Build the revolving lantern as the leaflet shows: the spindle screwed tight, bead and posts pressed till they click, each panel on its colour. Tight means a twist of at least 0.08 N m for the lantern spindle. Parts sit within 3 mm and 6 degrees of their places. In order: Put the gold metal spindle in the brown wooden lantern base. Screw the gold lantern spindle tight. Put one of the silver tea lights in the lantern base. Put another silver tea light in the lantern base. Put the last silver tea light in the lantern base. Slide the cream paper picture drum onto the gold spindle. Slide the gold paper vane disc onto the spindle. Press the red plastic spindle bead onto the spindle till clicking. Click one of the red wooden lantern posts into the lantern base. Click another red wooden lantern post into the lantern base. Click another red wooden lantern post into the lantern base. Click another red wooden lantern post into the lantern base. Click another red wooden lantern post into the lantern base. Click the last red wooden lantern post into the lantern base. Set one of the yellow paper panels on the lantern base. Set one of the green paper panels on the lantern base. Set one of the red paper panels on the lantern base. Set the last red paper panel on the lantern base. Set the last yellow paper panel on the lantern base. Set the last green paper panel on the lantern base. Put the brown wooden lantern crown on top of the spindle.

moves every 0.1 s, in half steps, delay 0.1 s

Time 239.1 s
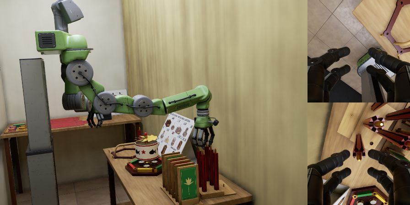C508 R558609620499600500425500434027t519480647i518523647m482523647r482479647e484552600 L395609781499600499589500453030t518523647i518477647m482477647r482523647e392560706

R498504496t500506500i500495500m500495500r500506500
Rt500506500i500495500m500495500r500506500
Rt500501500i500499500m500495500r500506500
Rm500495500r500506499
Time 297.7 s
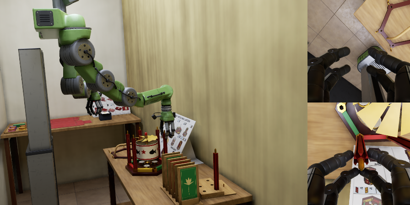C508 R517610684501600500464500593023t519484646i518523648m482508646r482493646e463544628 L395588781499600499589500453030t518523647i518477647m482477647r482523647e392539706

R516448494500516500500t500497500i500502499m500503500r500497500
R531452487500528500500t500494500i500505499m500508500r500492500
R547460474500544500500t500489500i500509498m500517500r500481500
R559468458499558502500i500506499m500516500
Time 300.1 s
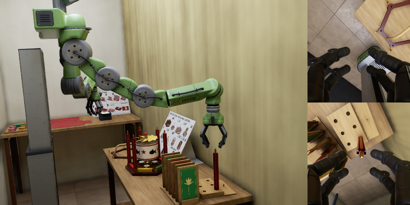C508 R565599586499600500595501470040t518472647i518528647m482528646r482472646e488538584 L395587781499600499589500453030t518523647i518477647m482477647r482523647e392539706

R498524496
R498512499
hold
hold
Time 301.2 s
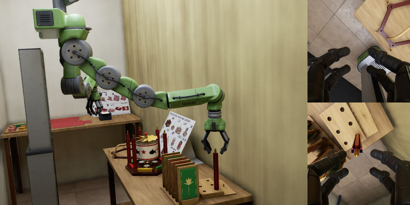C508 R565604585500600500595500469040t518472647i518528647m482528646r482472646e488538583 L395588781499600499589500453030t518523647i518477647m482477647r482523647e392539706

hold
hold
R496512499500502500500t500503500i500497500m500498500r500502500
R493526500t500506500i500495500m500496500r500505500
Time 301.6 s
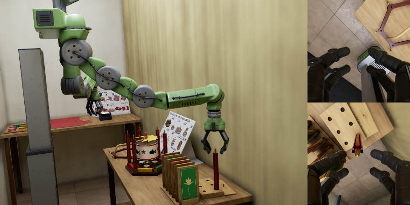C508 R565604585500600500595500469040t518472647i518528647m482528646r482472646e488539583 L395587781499600499589500453030t518523647i518477647m482477647r482523647e392539706

R492528501500502500500
R496520502t500506500i500495500m500496500r500504500
R497512500t500506500i500495500m500496500r500504500
R498504499t500506500i500495500m500496500r500504500
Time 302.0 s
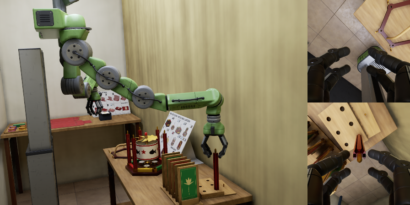C508 R564610585500600500595500467027t518479647i518523647m482524646r482477646e487539584 L395587781499600499589500453030t518523647i518477647m482477647r482523647e392539706

Rt500506500i500495500m500496500r500504500
Rt500506500i500495500m500496500r500504500
Rt500500499i500500499m500496501r500504501
Ri500500499m500496500r500504500
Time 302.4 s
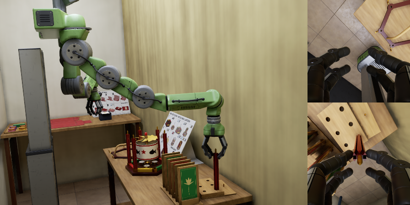C508 R565610585500600500595500467019t518485648i518520647m482519646r482482646e487539584 L395587781499600499589500453030t518523647i518477647m482477647r482523647e392539706

Rm500495500r500505500
Rm500495500r500506500
Rm500495500r500505500
Rm500495500r500505500
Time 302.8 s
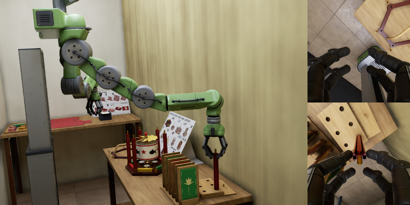C508 R565610585500600500595500467022t518483646i518521646m482514647r482488647e487539584 L395587781499600499589500453030t518523647i518477647m482477647r482523647e392539706

Rm500495500r500506500
Rm500495500r500506500
Rm500495500
Ri500499500m500498499r500502499
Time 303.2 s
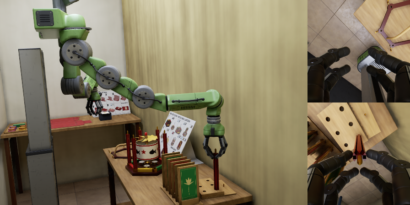C508 R564610585500600500595500467022t518483646i518521646m482508647r482494647e487539584 L395587781499600499589500453030t518523647i518477647m482477647r482523647e392539706

Rt500506498i500491497m500491495r500509495
Rt500511496i500483494m500484491r500517491
Rt500514494i500479491m500480489r500521488
Ri500480492r500520489
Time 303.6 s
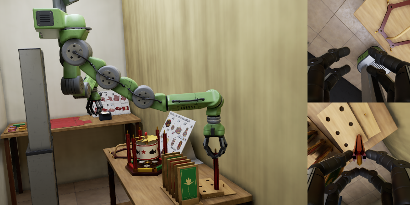C508 R564610585500600500595500467017t518485646i518518646m482506645r482496646e487539584 L395587781499600499589500453030t518523647i518477647m482477647r482523647e392539706

R498490499t500514494
R498478499
R498466499t500509497i500487496m500487494r500514493
R498460499t500505498i500492498m500492497r500508496
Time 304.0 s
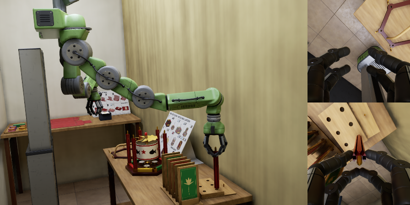C508 R565606585500600500595500467017t518485646i518518646m482506646r482496646e487539584 L395587781499600499589500453030t518523647i518477647m482477647r482523647e392539706

R498458499
R496464499
R496478499r500509496
R497492500
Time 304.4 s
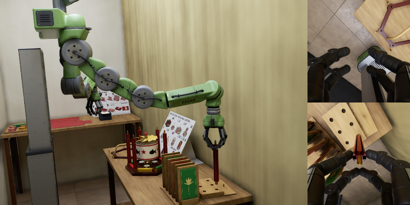C508 R565599585500600500595499467018t518484646i518519646m482507646r482495646e487539584 L395587781499600499589500453030t518523647i518477647m482477647r482523647e392539706

R498498499
hold
hold
hold
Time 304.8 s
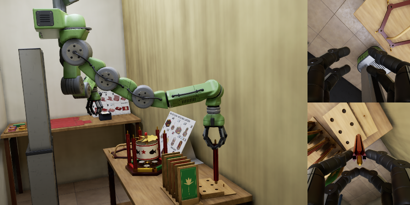C508 R565599585500600500595500467018t518484646i518519646m482507646r482495646e487539584 L395587781499600499589500453030t518523647i518477647m482477647r482523647e392539706

R479496517500492500500
R460494536500482500500
R446496557500472500500t500507498i500490497m500490496r500510496
R437496573500466500500t500508497i500488496m500488495r500512494
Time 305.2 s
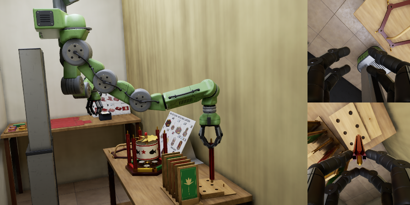C508 R558598592501600500598499479018t518484646i518519646m482507646r482495646e481545587 L395587781499600499589500453030t518523647i518477647m482477647r482523647e392539706

R430496580499464502500t500510497i500486495m500486494r500514493
R427494581499462502500t500511496i500484494m500484492r500516492
R428494579500460503500t500512495i500482493m500482491r500518490
R428498579502460501500t500514494i500480492m500481490r500520489
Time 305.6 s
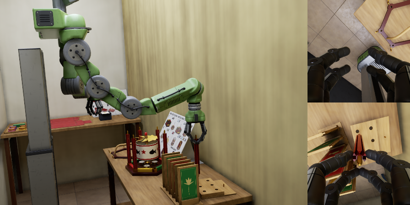C508 R543597610501600499600499507017t518485646i518518646m482506646r482495646e469553593 L395588781499600499589500453030t518523647i518477647m482477647r482523647e392539706

R426500578502462501500
R422502577500462503500
R425500580500460503500
R428502579501460503500
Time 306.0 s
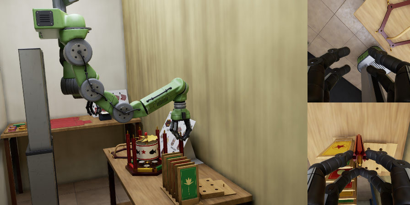C508 R527598627501600499594500535017t518485646i518518646m482506646r482496646e458557598 L395588781499600499589500453030t518523647i518477647m482477647r482523647e392539706

R431504579502462501500
R429506577500462500500
R427504576500460500500
R427500573502462501500
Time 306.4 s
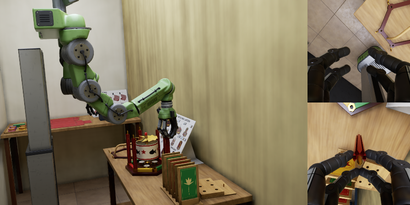C508 R512599644501600499580500560017t518485646i518518646m482506646r482496646e450559603 L395588781499600499589500453030t518523647i518477647m482477647r482523647e392539706

R433498568502466501500
R443500558501470503500
R462506537501480503500
R479510520502488501500
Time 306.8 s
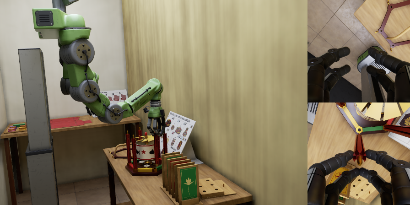C508 R500599657500600499565501576017t518485646i518518646m482506646r482496646e446560606 L395588781499600499589500453030t518523647i518477647m482477647r482523647e392539706

R492510509
R495506504502498501500
R497504501502498501500
R497502501
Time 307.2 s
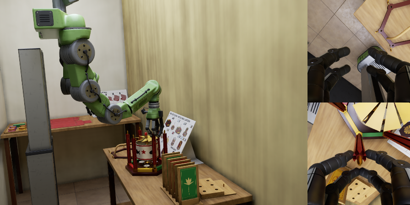C508 R499601658500600500563500578017t518485646i518518646m482506646r482496646e446560607 L395588781499600499589500453030t518523647i518477647m482477647r482523647e392539706

hold
hold
hold
hold
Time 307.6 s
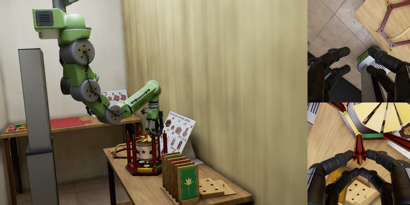C508 R499601659500600500562500578017t518485646i518518646m482506646r482496646e446560607 L395588781499600499589500453030t518523647i518477647m482477647r482523647e392539706

hold
R501498496
hold
hold
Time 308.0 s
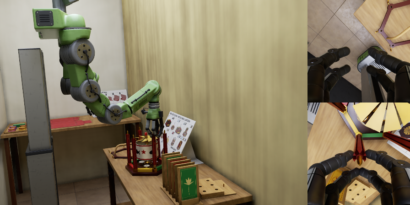C508 R499601658500600500562500578017t518485646i518518646m482506646r482496646e446560607 L395588781499600499589500453030t518523647i518477647m482477647r482523647e392539706

hold
R498504499500494497500
R497506500500490497500
R497506500500492500500
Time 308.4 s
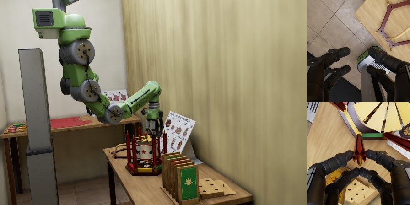C508 R499602659501600500559500580017t518485646i518518646m482506646r482496646e445561607 L395588781499600499589500453030t518523647i518477647m482477647r482523647e392539706

R496506499
R498508499
R500508497
R498508496
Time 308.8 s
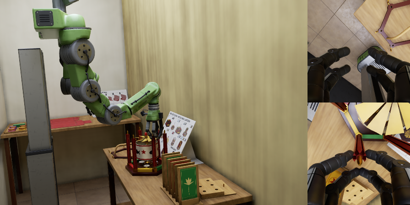C508 R499604659500600500558500581017t518485646i518518646m482506646r482496646e445561607 L395588781499600499589500453030t518523647i518477647m482477647r482523647e392539706

R495508497
R492512497
R492514497
R497514498
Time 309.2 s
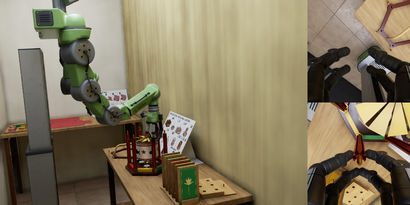C508 R498607659500600500558500581017t518485646i518518646m482506646r482496646e444562606 L395588781499600499589500453030t518523647i518477647m482477647r482523647e392539706

R500512497
R499514494
R499516494
R498516496
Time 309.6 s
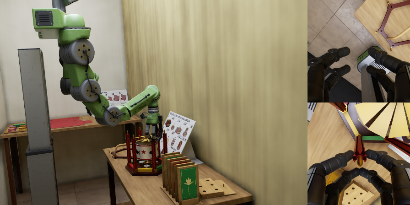C508 R498608659500600500558500581016t518487645i518518646m482506646r482496646e444562606 L395588781500600499589500453030t518523647i518477647m482477647r482523647e392539706

hold
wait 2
R499506494t500509496i500485495m500486492r500515492
R499502494t500506498i500489497m500489495r500511495
R499498494t500504498i500492498m500492496r500509496
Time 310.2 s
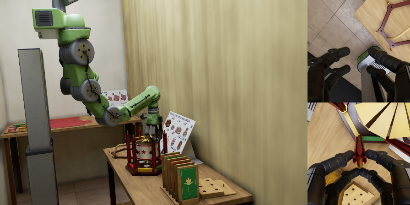C508 R498609659500600500558500581017t518485646i518518646m482506646r482495646e444562606 L395588781499600499589500453030t518523647i518477647m482477647r482523647e392539706

R499494494t500503499i500494499m500494498r500507497
R499490494t500503499i500495499m500495498r500505498
R499488494t500502500i500496499m500496499
R498488496r500504499
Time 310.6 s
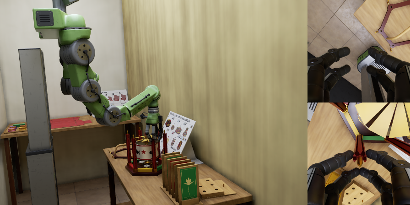C508 R498607659500600500558500581019t518485646i518520647m482507646r482495646e444562606 L395588781499600499589500453030t518523647i518477647m482477647r482523647e392539706

R497490498t500501500i500496499m500497499r500503499
R498492499
Ri500496499m500497499
hold
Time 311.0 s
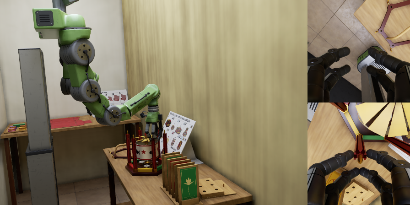C508 R498606659500600500558500581020t518484646i518520647m482508647r482495647e444562606 L395588781499600499589500453030t518523647i518477647m482477647r482523647e392539706

Ri500497499m500498499r500503499
Rt500500499i500498499r500502499
Rt500500499i500499500m500499500r500501500
R498496496t500499500i500501500m500501500r500499500
R499478497i500501500r500499500
R503462495500498500500t500498501i500502500m500502500r500498500
R514460483500492500500t500497501i500503500m500504500r500496500
